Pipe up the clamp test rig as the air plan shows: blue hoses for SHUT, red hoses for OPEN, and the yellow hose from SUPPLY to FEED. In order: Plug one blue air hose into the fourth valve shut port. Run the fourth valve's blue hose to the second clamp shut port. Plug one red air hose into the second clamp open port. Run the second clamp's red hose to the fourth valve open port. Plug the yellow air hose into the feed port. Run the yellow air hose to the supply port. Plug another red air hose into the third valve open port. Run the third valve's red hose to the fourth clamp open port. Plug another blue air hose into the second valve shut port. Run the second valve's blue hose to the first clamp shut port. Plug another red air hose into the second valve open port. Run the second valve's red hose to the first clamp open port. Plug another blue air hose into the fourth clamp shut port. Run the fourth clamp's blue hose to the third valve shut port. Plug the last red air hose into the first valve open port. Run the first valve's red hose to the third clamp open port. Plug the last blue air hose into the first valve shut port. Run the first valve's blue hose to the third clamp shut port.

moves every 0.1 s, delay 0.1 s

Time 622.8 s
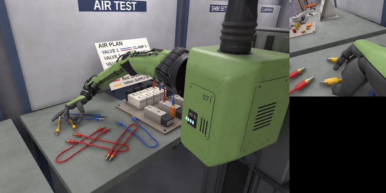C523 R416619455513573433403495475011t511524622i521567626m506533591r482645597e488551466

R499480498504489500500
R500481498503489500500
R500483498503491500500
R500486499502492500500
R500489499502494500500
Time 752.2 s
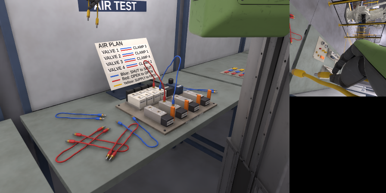C523 R438492501428568487522505403000t519539624i521557626m506532590r490539607e515449481

hold
hold
hold
hold
hold
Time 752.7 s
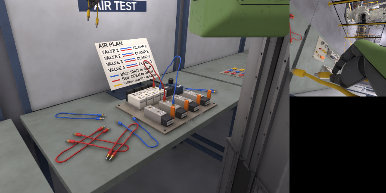C523 R438492501428568487522505403000t519539624i521557626m506532590r490539607e515449481

B500500502
B500500512
B500500530
R498500498 B500500547
R496500496501500499500 B500500558
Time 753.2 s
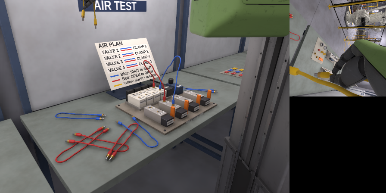C523 R430492494428568483527505404000t519539624i521557626m506532590r490539607e510449479

B500500562
B500500561
B500500553
B500500539
R502499502 B500500521
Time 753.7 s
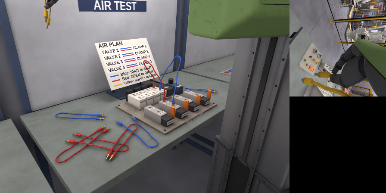C523 R404492461434569469548505412000t519539624i521557626m506532590r490539607e485448465

R502499503 B497500506
B488500499
B476500498
B463500499
B453500500
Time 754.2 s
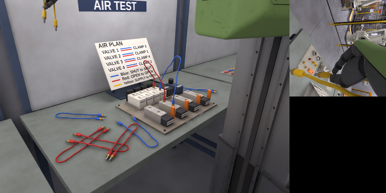C523 R407493461435569467549505413000t519539624i521557626m506532590r490539607e486449464

B445500500
B440500500
B438500500
B438500500
R500500500 B441500500
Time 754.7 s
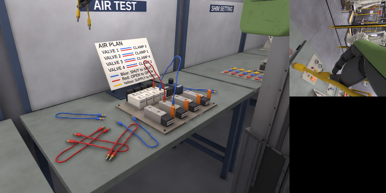C523 R438492472435568467549505413000t519539624i521557626m506532590r490539607e514449474

B447500500
B456500500
R498501498500500500500 B467500500
B479500500
B491500500
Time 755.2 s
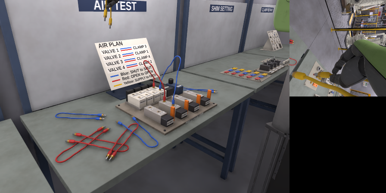C523 R462492481435568467549505413000t519539624i521557626m506532590r490539607e539449484

B499500493
B501500480
R500500500 B500500465
R504499503 B500500453
B500500442
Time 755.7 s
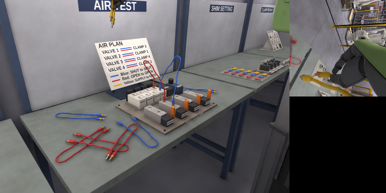C523 R469493492433569472543505410000t519539624i521557626m506532590r490539607e547449489

R503499502 B500500434
B500500429
B500500427
R500499499 B500500428
B500500432
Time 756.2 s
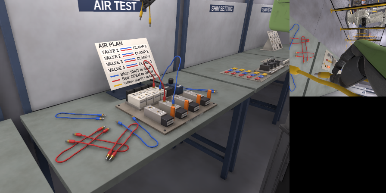C523 R503493528428568490518505402000t519539624i521557626m506532590r490539607e575449504

B500500438
B500500447
B500500458
R497500498 B500500471
R497500498 B500500485
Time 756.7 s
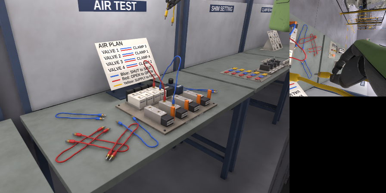C523 R535492549427568505498505400000t519539624i521557626m506532590r490539607e603449511

R497499498
hold
hold
hold
hold
